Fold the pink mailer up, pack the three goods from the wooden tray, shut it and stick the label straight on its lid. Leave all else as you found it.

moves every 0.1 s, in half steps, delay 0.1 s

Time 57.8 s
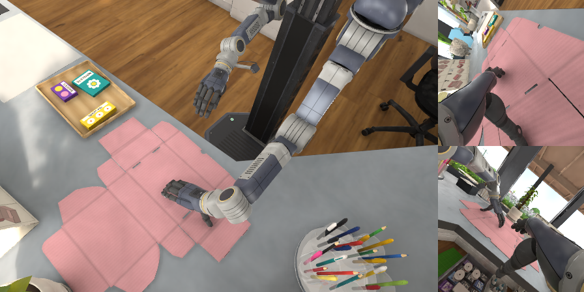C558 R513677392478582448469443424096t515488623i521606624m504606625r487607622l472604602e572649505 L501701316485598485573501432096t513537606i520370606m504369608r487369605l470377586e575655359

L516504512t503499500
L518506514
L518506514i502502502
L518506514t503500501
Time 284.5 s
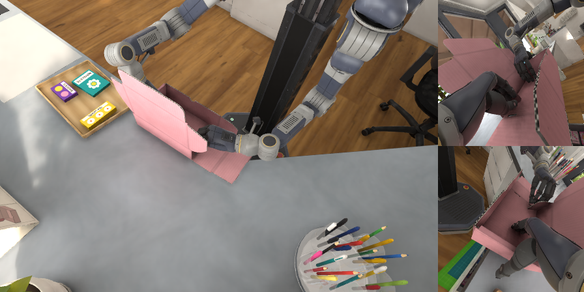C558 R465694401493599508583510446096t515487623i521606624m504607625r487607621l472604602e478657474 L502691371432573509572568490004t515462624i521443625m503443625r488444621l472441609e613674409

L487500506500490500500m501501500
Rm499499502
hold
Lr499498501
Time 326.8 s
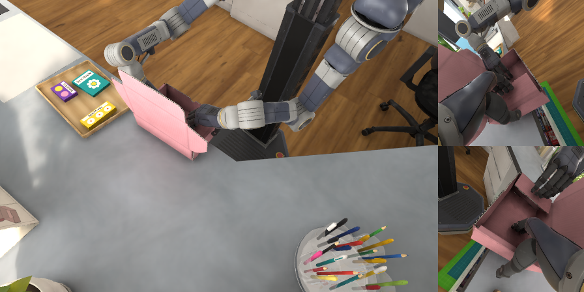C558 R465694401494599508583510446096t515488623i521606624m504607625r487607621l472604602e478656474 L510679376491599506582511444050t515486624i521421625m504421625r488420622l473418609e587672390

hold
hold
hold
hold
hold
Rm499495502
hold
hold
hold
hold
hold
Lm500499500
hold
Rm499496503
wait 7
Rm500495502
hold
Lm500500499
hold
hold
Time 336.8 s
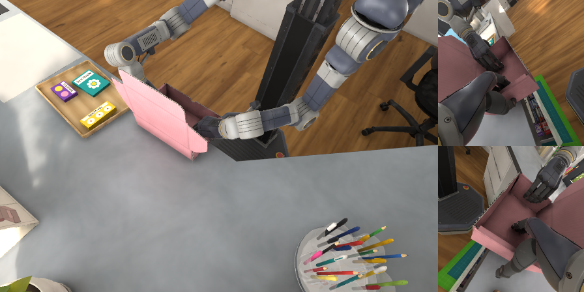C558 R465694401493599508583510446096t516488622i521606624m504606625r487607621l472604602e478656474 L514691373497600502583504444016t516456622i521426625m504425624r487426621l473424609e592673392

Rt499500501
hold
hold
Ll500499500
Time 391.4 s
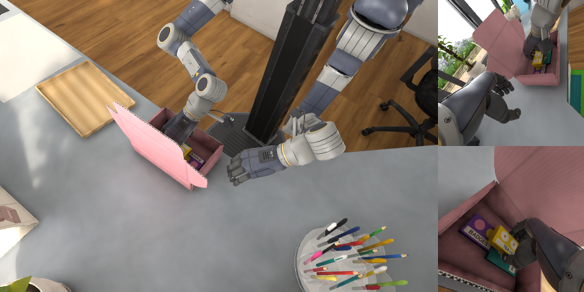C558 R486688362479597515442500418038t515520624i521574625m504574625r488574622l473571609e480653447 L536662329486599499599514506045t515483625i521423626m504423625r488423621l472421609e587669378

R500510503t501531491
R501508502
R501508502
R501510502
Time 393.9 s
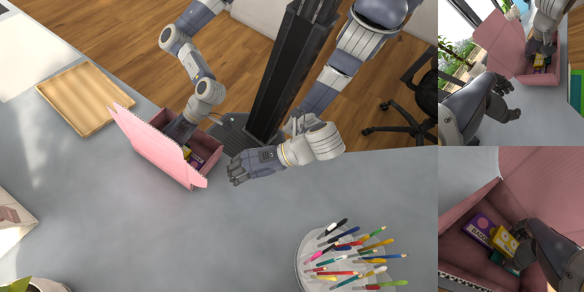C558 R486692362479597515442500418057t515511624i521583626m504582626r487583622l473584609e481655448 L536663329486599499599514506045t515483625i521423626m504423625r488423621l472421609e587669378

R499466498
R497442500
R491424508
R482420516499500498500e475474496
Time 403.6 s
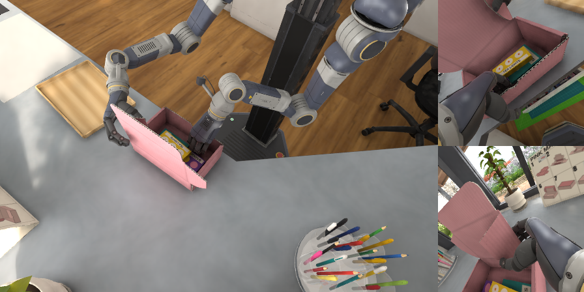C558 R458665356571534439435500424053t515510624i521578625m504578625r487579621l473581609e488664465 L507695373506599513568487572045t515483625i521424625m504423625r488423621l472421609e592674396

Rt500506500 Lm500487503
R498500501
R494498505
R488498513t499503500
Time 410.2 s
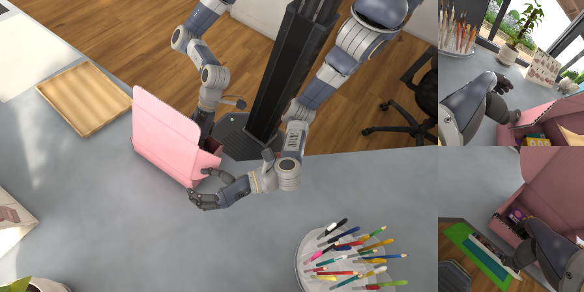C558 R510695372511599510455514412047t515515624i521578625m504577625r487579621l473581609e489664461 L504664323416534543546501589051t515484623i521418625m504417626r488418621l472416609e589673391

L483500526500496500500t502508501
Ri501508501 L479500521t502510501
Rm500513503 L475504520t502511501
L473506521t501512501
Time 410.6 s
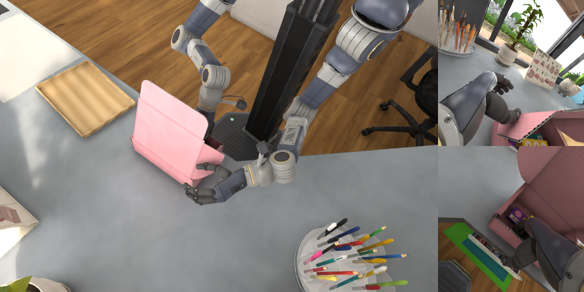C558 R510695372511599510455514412048t515515624i521578625m504577625r487579621l473581609e489664461 L501664325416534541544501590051t516483624i521418625m504417626r488418621l472416609e591673393

Rm501513503 L475506520t501513501
Rm501514503 L483504515t500513500
Lt500511499
Rm500514503
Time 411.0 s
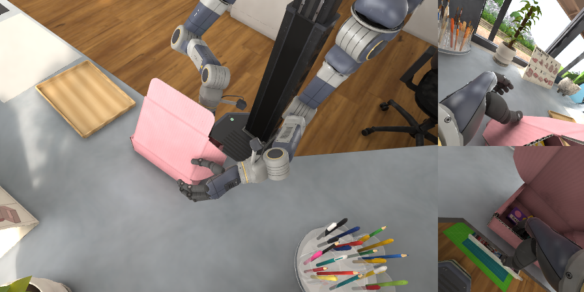C558 R510695372511599510455514412048t515515624i521579626m504577625r487579621l473581609e489664461 L498664327416534542545500589058t516491625i521418625m504417626r488418621l472416609e590673393

Lt499507499
hold
Ri501507500 Lt499504499
Rm500515503
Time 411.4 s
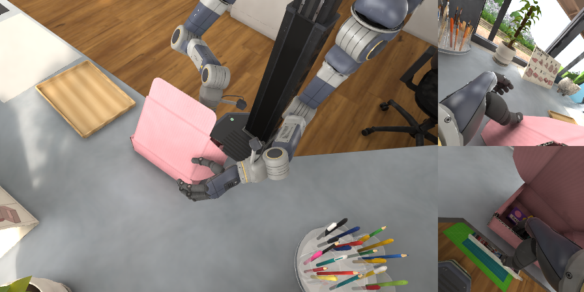C558 R510695372511599510455514412048t515515624i521579626m504578625r487579621l473581609e489664461 L498664327416534542545500589060t516492624i521418625m504417626r488418621l472416609e590673393

Ri500506500 Lt499503500
L495504497t499503500
Ri500505500 L487504482
L484502469t498501500
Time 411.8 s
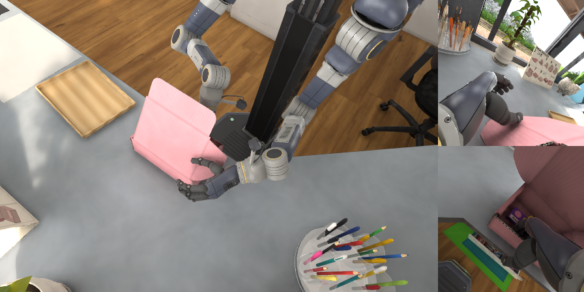C558 R510695372511599510455514412049t515515624i521580625m504578625r487579621l473581609e489664461 L497664326416534542545500589060t516493624i521418625m504417626r488418621l472416609e589673392

Ri500504500 L484502464t498500500
Ri500503500m500515503 L491500463500500500500t498499500
Rm500516503 L508498464500502500500t499498500
Ri500502500 L523498466500504500500t500496500
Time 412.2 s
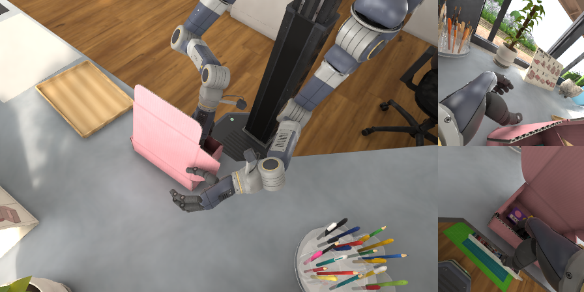C558 R510695372511599510455514412049t515515624i521581625m504578625r487579621l473581609e489664461 L495664318416534543546500589060t514492624i521418625m504417626r488418621l472416609e583670386

L530498468500506500500
Ri500501501 L533498471500506500500
L533500474502506499500
Ri500500501 L526500478502506499500
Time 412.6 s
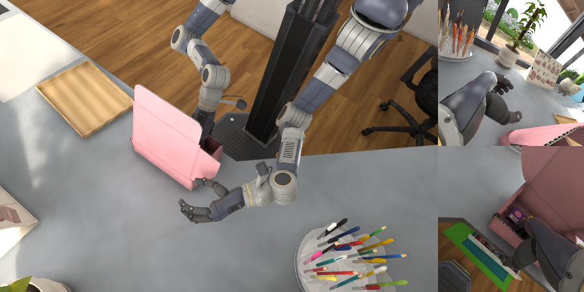C558 R510695372511599510455514412049t515515624i521580626m504578625r487579621l473581609e489664461 L502664312419534547550500587057t515489624i521418625m504417626r488418621l472416609e582668381

Rm500516502 L512500489
L503500497
Ri500500499m500516502
hold
R503498503
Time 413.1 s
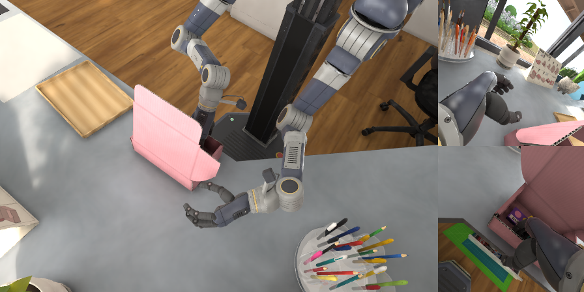C558 R510695372511599510455514412050t515515624i521580625m504580625r487579621l473581609e489664461 L504664310419534548551499586057t515489624i521418625m504417626r488418621l472416609e582668379

R504458505i500499500
R503426503e472474466
R503418500m500492499
R503422500500500500500i500499500m500486498
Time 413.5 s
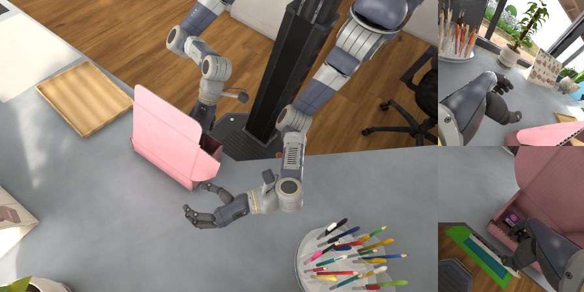C558 R511680372512599511455516412054t515515624i521579625m504588627r487579621l473581609e484660454 L504664310419534548551499586057t515489624i521418625m504417626r488418621l472416609e582668379

R501422502497500503500m500487498
R497424503494500505500e474470467
R497426503487502509500
R498428501481504514500m500499500
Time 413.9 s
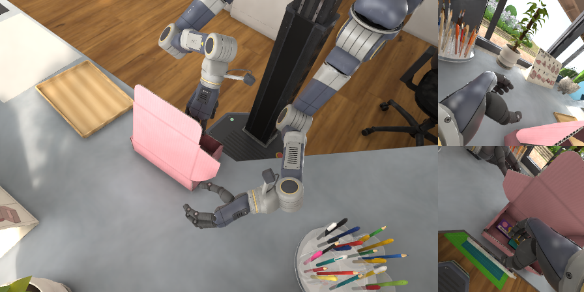C558 R510663372507600503453506412049t515515624i521578625m504579625r487579621l473581609e479653447 L504664310419534548551499586057t515489624i521418625m504417626r488418621l472416609e582668379

R498432501478506517500
R497436500478506517500
R496434498478504517500e483472480
R495434497476504518500
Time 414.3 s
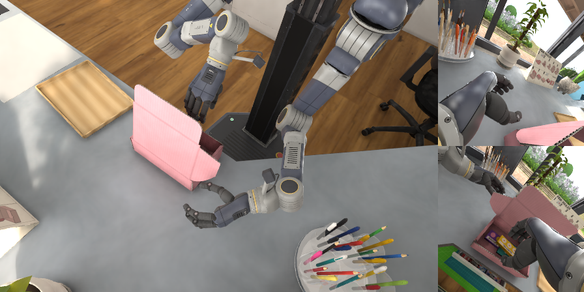C558 R509650371495599488450487414048t515515624i521578625m504578625r487579621l473581609e477648442 L504664310419534548551499586057t515489624i521418625m504417626r488418621l472416609e582668379

R489438494478506517500
R485440489481506514500
R481440482479506513500
R479440476479506513500e484466482
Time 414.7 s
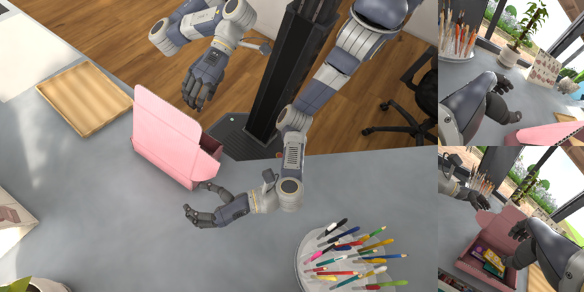C558 R504634367481594470449465421048t515515624i521578625m504578625r487579621l473581609e474642437 L504664310419534548551499586057t515489624i521418625m504417626r488418621l472416609e582668379

R476440473482506513500
R474446470484506512500
R472458466484504512500
R469474458485502510500
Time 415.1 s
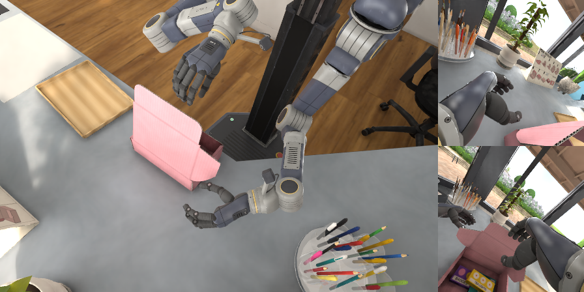C558 R497623359472587460450451428048t515515624i521578625m504578625r487579621l473581609e471636434 L504664310419534548551499586057t515489624i521418625m504417626r488418621l472416609e582668379

R466492452487500509500e490500516
R471500461488500508500
R485500483
R499500498
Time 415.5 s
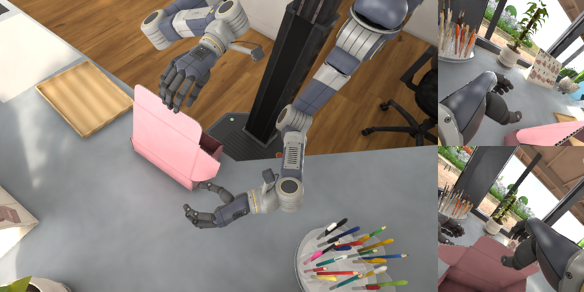C558 R492623352468583455452445432048t515515624i521578625m504578625r487579621l473581609e470636436 L504664310419534548551499586057t515489624i521418625m504417626r488418621l472416609e582668379

hold
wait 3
R500502503
hold
hold
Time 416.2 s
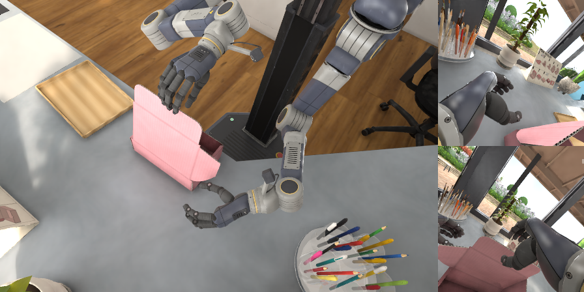C558 R492623352468583455452445432048t515515624i521578625m504578625r487579621l473581609e470636437 L504664310419534548551499586057t515489624i521418625m504417626r488418621l472416609e582668379

hold
R500510497498500501500
R499522490
R495528488496502501500
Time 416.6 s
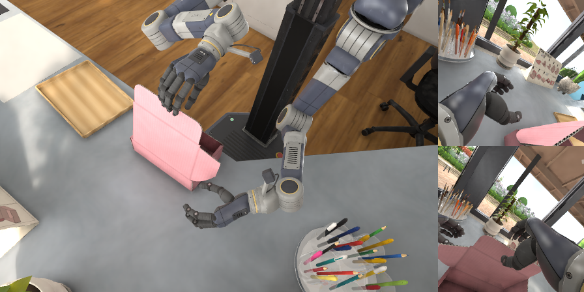C558 R492626350468583454453444432048t515515624i521578625m504578625r487579621l473581609e471638438 L504664310419534548551499586057t515489624i521418625m504417626r488418621l472416609e582668379

R496526490
R499516496
hold
hold
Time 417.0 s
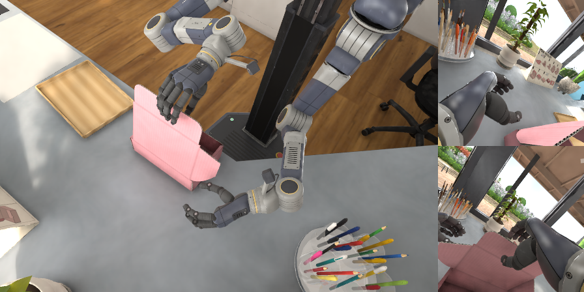C558 R491630349467582453452443433048t515515624i521578625m504578625r487579621l473581609e472640439 L504664310419534548551499586057t515489624i521418625m504417626r488418621l472416609e582668379

R501498502
Rt500504500i500496500m500496500r500496500l500495500
Rt500505500i500495500m500495500r500495500l500494500
Rm500495500r500495500l500494500
Rt500504500i500495500m500495500r500495500l500494500
Rt500504500i500496500m500495500r500495500l500495500
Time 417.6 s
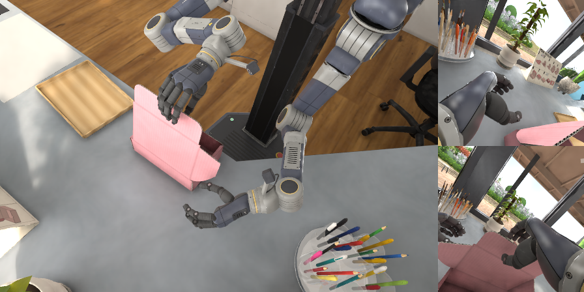C558 R491630349467582453452443433038t515520624i521573625m504573625r487573621l473574609e472640439 L504664310419534548551499586057t515489624i521418625m504417626r488418621l472416609e582668379

Rt500504500i500496500m500495500r500495500l500495500
Rt500504500i500496500m500495500r500495500l500495500
Rt500505500i500496500m500495500r500495500l500495500
Rt500505500i500496500m500495500r500495500l500495500
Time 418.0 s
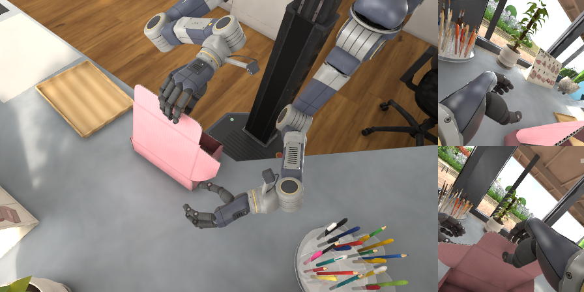C558 R491630349467582453452443433027t515525625i521567625m504566625r487566621l473567609e472640439 L504664310419534548551499586057t515489624i521418625m504417626r488418621l472416609e582668379

Rt500505500i500496500m500495500r500495500l500496500
Rt500505500i500496500m500495500r500495500l500496500
Rt500505500i500496500m500495500r500495500l500496500
Rt500505500i500495500m500495500r500495500l500496500
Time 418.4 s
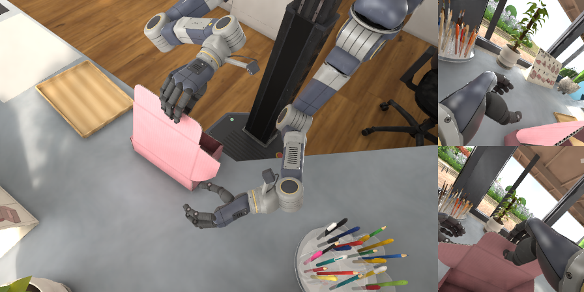C558 R491630349467582453452443433017t515530625i521563625m504561625r487561621l473563609e472640439 L504664310419534548551499586057t515489624i521418625m504417626r488418621l472416609e582668379

Rt500505500i500495500m500495500r500495500l500496500
Rt500505500i500495500m500495500r500495500l500496500
Rt500505500i500495500m500495500r500495500l500496500
Rt500501500i500495500m500495500r500495500l500501500
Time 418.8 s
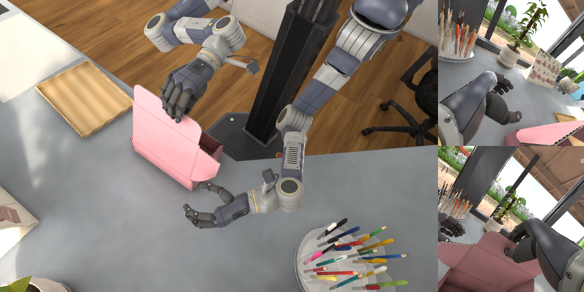C558 R491630349467582453452443433006t515535625i521557625m504554626r487555622l473558609e472640439 L504664310419534548551499586057t515489624i521418625m504417626r488418621l472416609e582668379

Ri500495500l500501500
Rt501508498i500498499m500499499r501498499l500499500
Rt502520493i499493496m500496497r501497499l500499500
Rt503530487i499489494m501494496r501496498l500499500
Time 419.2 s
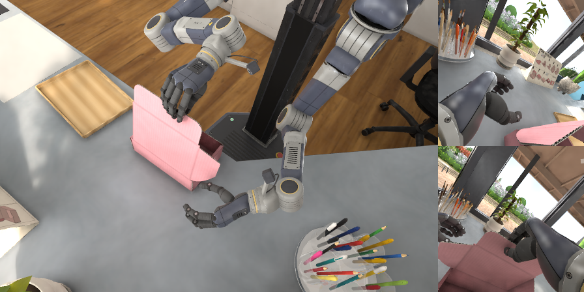C558 R491630349467582453452443433001t515536625i521552625m504552626r487553622l473558609e472640439 L504664310419534548551499586057t515489624i521418625m504417626r488418621l472416609e582668379

Rt504532485i499487494m501492496r501495498l500498499
Rt504530486m501491495r501494497
hold
Ri499485493
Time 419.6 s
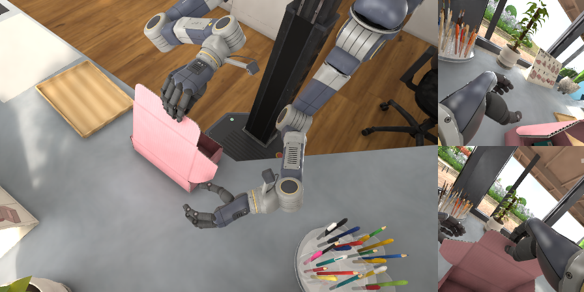C558 R491630349467582453452443433000t515539624i520553625m505552625r488552622l473556609e472640439 L504664310419534548551499586057t515489624i521418625m504417626r488418621l472416609e582668379

Rr500496498
hold
hold
hold
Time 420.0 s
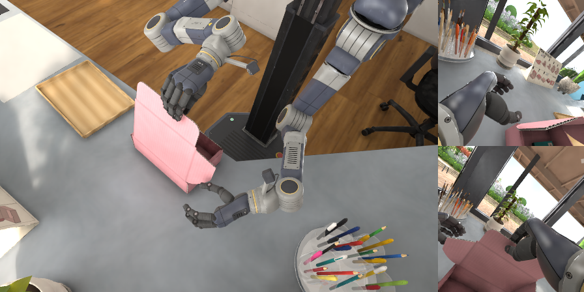C558 R491630349467582453452443433000t515539624i517552624m504552625r487551621l472556608e472640439 L504664310419534548551499586057t515489624i521418625m504417626r488418621l472416609e582668379

hold
R500496503
hold
Rt503528487r501497499
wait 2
R495496491503500497500i503484493 L500498503
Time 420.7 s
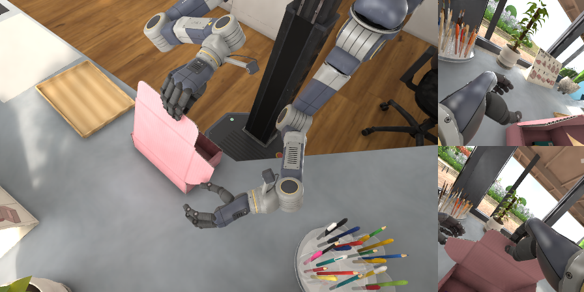C558 R491629349467582453452443433000t515539624i517552624m505551625r487551621l472556608e472640439 L504664310419534548551499586057t515489624i521418625m504417626r488418621l472416609e582668379

R487494482508500493500e494480484 L500498503498502501500
R484494482511500491500 L500500503
R484492485509502489500 L500502503500504500500
R487492485508500491500 L498502507500506500500
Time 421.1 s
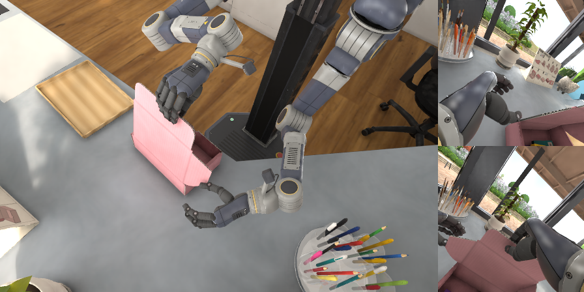C558 R488629345473587460448451429000t515539624i517552624m505551625r488551621l472556608e471636436 L504665310420534550553500585056t515489624i521418625m504417626r488418621l472416609e582668379

R487494485509500492500 L497500508500506500500t501500500
R484494485509500492500 L495500510500508500500
R484492485508500491500 L495500510498510501500
R484494482508500491500t502528487i503483492m500492496 L495500510497510500500
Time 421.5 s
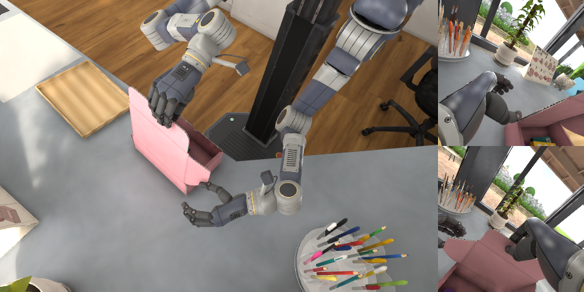C558 R485628342478591466446459426000t515539624i517552624m505551625r488551621l472556608e470633433 L503665312423534554557500582056t515488624i521418625m504417626r488418621l472416609e581667377

R483496480508502493500 L495502512499508498500t500501500
R491498489505502496500 L497502518500502500500
R499496498 L501500528
L502500533500496500500
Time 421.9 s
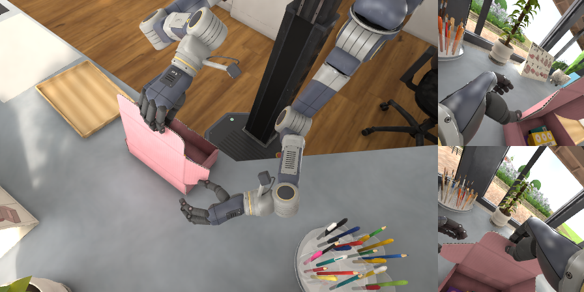C558 R482628338483594471444466424000t514539624i517551624m504552625r487553622l472557609e471631431 L502666315425535557560500580055t515487624i521418625m504417626r488418621l472416609e581668379

L501498531500494500500t500503500
Rt504529486i502486493m501492496 L500498521
Lt501504500
Lt501505500
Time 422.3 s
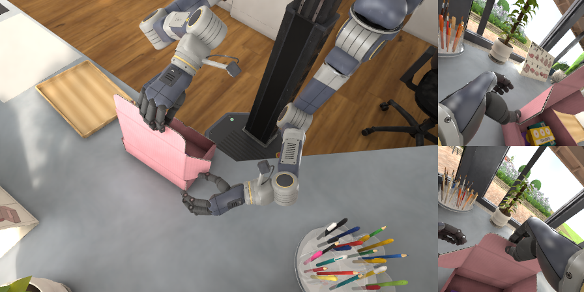C558 R482628339482594470444466424000t513538624i518551624m504552625r487553622l472558609e471631431 L502666319424535554558500581054t514486624i521418625m504417626r488418621l472416609e584670383

hold
Lt501505500
Lt502505500
Lt502506500
hold
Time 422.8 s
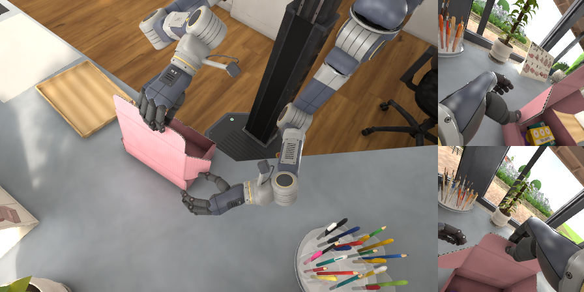C558 R482628339482594470444466424000t513538624i518550624m504551625r487553622l472558609e471631431 L502666319424535555558500581055t514487624i521418625m504417626r488418621l472416609e584670383

Rt505530486i502487494m501493496l499498500 Lt502506501
hold
Ri501489495
Rt505530486i498495497r501494497l499496499 Lt502504500
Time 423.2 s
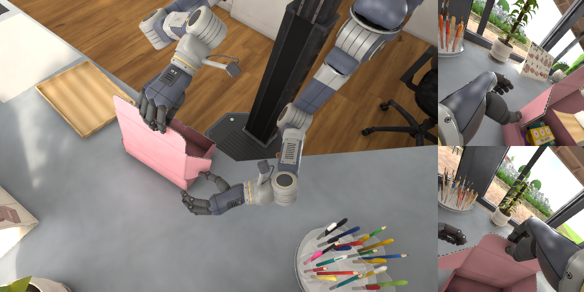C558 R482628339482594470444466424000t514538624i523550624m504552625r487554622l472559609e471631431 L502666319424535555558500581057t515490625i521418625m504417626r488418621l472416609e584670383

Ri498496498
Ri498494497 Lt502503500
Ri499491496l500496499
Rt505529487m500492496
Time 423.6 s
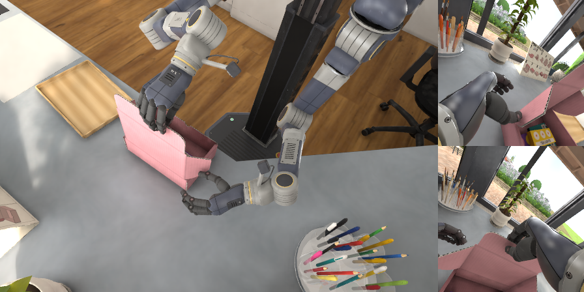C558 R482628339482594470444466424000t514538624i521552624m504552625r487553622l472558609e471631431 L502666319424535555558500581057t515489625i521418625m504417626r488418621l472416609e584670383

hold
hold
Rt506529487m501493497r500495498 Lt502503500
hold
R504502502491502505500
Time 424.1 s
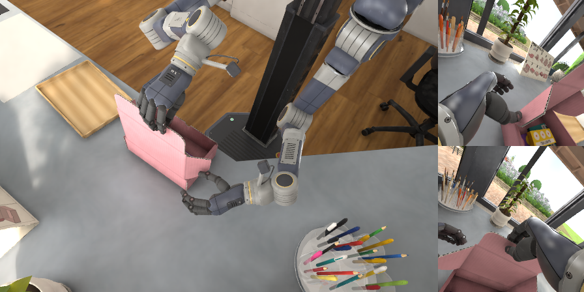C558 R482628339482594470444466424000t514538624i522551624m504552625r487553622l472557609e471631431 L502666319424535555558500581057t515489625i521418625m504417626r488418621l472416609e584670383

R504504502484502509500e497516518
R503508503482502510500
R501510502484502509500 Lt501503499
R503510500484500509500
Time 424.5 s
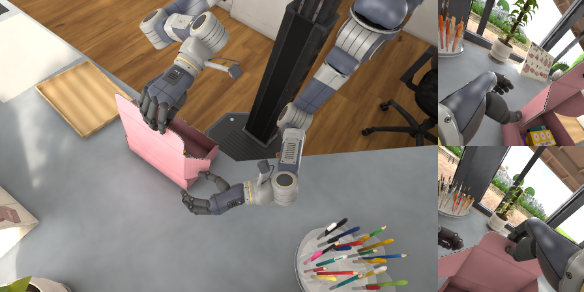C558 R482628339476588460447453429000t514538624i522552624m504552625r486553622l472558609e470634435 L502666319424535555558500581056t515488624i521418625m504417626r488418621l472416609e584669383

R504510499485502508500m501493496l501495499
R506510500491502505500
Lt501505501
hold
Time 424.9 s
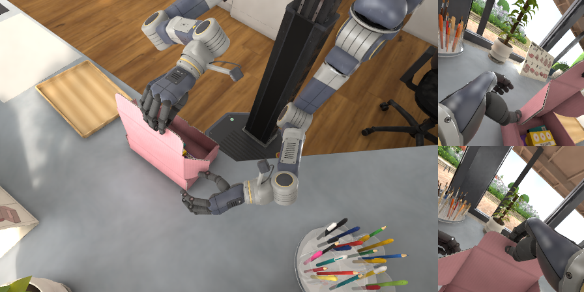C558 R482628339472584454450447432000t514539624i522552624m505552625r486553622l472558610e470637437 L502666320424535555558500581055t516487624i521418625m504417626r488418621l472416609e584669383

hold
R503508497 Lt500506500
Rt507528487m500492496l502494498
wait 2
L499498508500498500500t499506500
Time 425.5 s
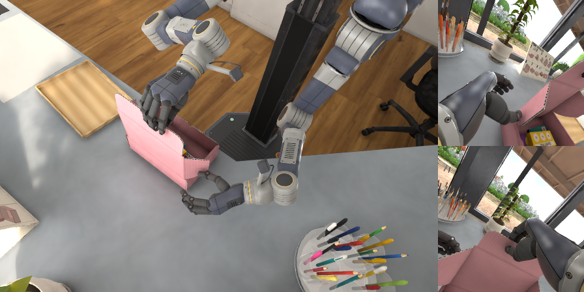C558 R482628339472584454450447432000t514539624i522552624m504552625r486553622l472558610e470637437 L502666319424535555558500581055t516488624i521418625m504417626r488418621l472416609e584669383

L499498514500496500500
L497498518500496500500
L497496518501496502500
L495498518501494502500
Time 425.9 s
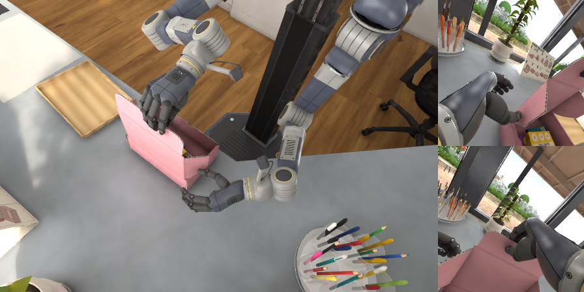C558 R482628339472585454450447432000t514539624i522552624m504552625r486553622l472558610e470637437 L502665322422535552556500583056t515488624i521418625m504417626r488418621l472416609e586671386

L493498517500492500500
L493500517500494500500
L492500518500494500500
Rt507527488r502494497 L491500514500494500500
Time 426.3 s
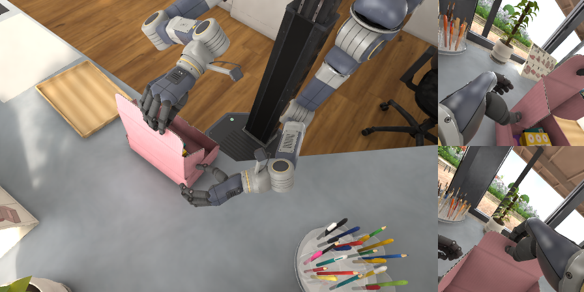C558 R482628339472585454450447432000t514539624i522553625m504552625r486553622l472558610e470637437 L500665325420534549552500586058t514490624i521418625m504417626r488418621l472416609e588672390

L489498512498494501500t501504501
L489498512t502503501
L488500513500496500500t502501500
L485500510
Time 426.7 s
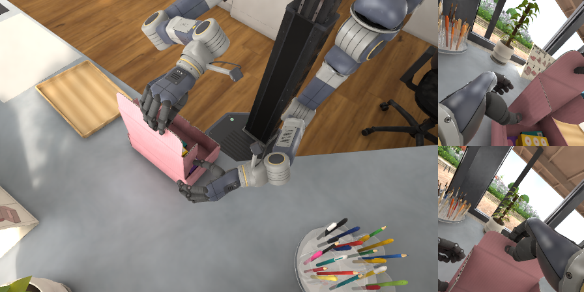C558 R482628339472584454450447432000t515539624i522553625m504552625r487553622l473558609e470637437 L498665327418534546549501587060t514493625i521418625m504417626r488418621l472416609e590673392

L485500508t502499500
L484500506t502498500
L485500508
Lt502498500
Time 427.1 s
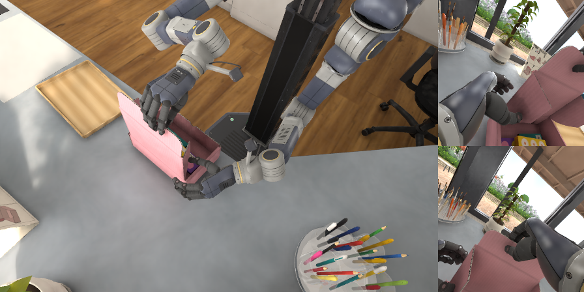C558 R481628338472584454450447432000t515539624i522553625m504552625r487553621l473557609e470637437 L495665329418534545548500588059t515491625i521418625m504417626r488418621l472416609e589673392

Ri498488495r501496498 L498500501t502498500
hold
hold
Lt501499500
